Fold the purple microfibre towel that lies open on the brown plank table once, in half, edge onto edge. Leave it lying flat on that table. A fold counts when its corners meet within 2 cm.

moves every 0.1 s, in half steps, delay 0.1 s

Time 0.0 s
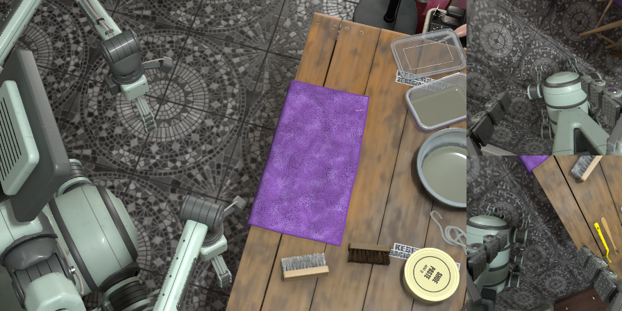C567 R477860353500600500548500412116e446800273 L437863437500600500548500412116e391827505

hold
R504508508497492495500 L516506505497496495500e487496507
R511518522494480485500 L541516516489488486500e469500516
R513528534491474480500 L561526526484484482500e465514521
R517536540491472480500 L571532530484484479500
R518538541491472480500 L576534531484482479500
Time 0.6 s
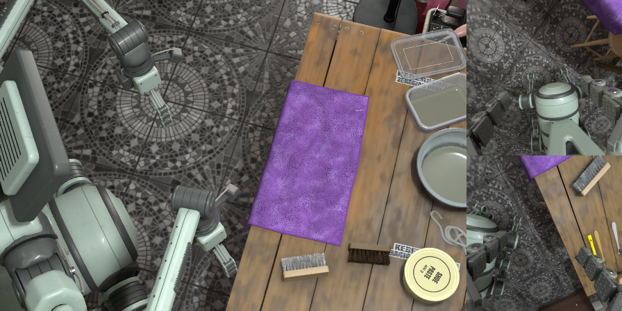C567 R479865358512599495560489421116e448796279 L447868441511599492555487417116e386828507

R518538541492472478500 L577536532484482479500e483552515
R518538541492472478500 L577536532484482479500e484554513
R520540539492472478500e527482553 L577536529484484479500
R518542538492470478500e540504546 L577538529485484477500
R518542538492470478500e550524540 L576540531485482477500
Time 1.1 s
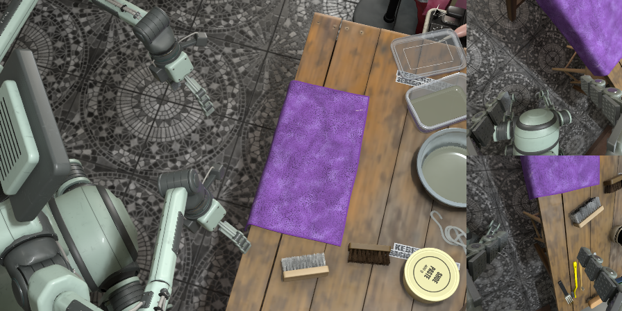C567 R485877370535593492576466444116e457788297 L470879450533592479563462432116e382843510

R519542536492472478500e554534539 L576540531482482478500
R519544536491472480500e554540539 L575542528482482478500
R521544535491472480500e551544539 L575542528485482477500
R520544532492472478500e540532543 L574544527485482477500
R520546529492472478500e532520549 L572546525484482479500
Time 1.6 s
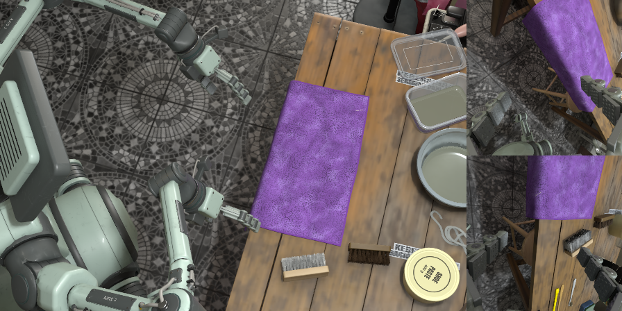C567 R490889380555583496579446470116e470798310 L491890458554579473563440451116e381854510

R517548530492472478500e537536546 L571548527484482479500
R518548528492472481500e535544539 L571550524485482477500
R520548526491470480500e530536540 L569552523485482477500
R519550524492470478500e526536544 L568554522484482479500
R519552521492472478500e529554531 L566558520482482478500
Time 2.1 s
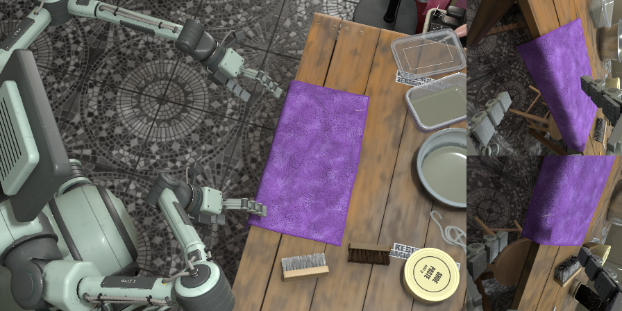C567 R495903388571571506571429497116e479807323 L511904465573563472556422472116e385867506

R519544515492474481500e525556517 L554552516485484480500
R514534509493478484500e516538515 L538540510488486483500
R507518504494486488500e508518512 L523522506493490487500
R503508503498494496500 L509512502497494495500
hold
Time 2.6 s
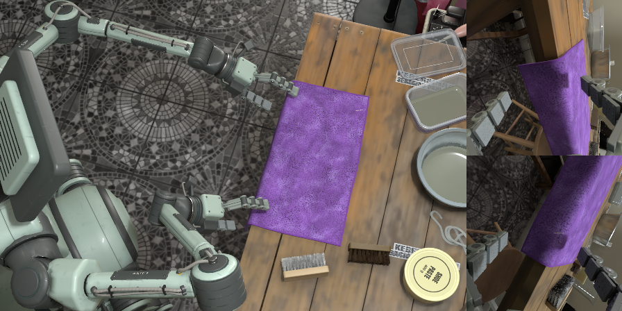C567 R499911391577562515561421512116e483816327 L520914468583550475548414485116e387877502

R501500498500500500500
L500502500
R498500499
hold
R507498501 L504500498
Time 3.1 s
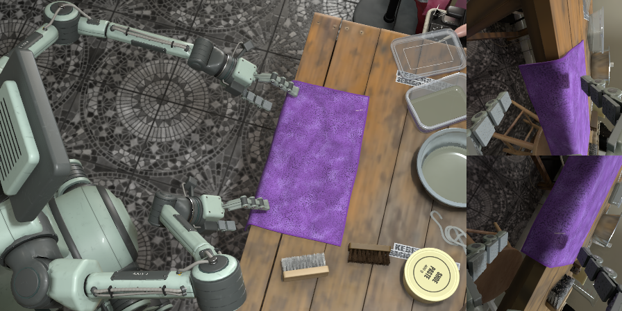C567 R498911391577562515561421512116e483816327 L520914468583550475548414485116e387877502

R532496505 L523498493
R553496507500500500484 L543498489500500500484
R553502507 L549500488
R533504507500500500464 L536500491500500500464
R496490502e499498494 L503488500
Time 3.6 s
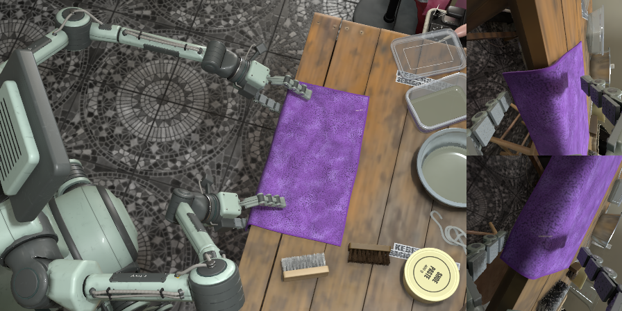C567 R509911392577562515561421512116e483815325 L529914465583550475548414485114e394877497

R466470498500500500460e495488491 L471476510501500498460
R453462495501500498460 L456470516501500498462
R453466495500500500460 L457474511500500500460
R457472496500500500460 L463478511499500502470
R461476497500500500460 L467482509497500500465
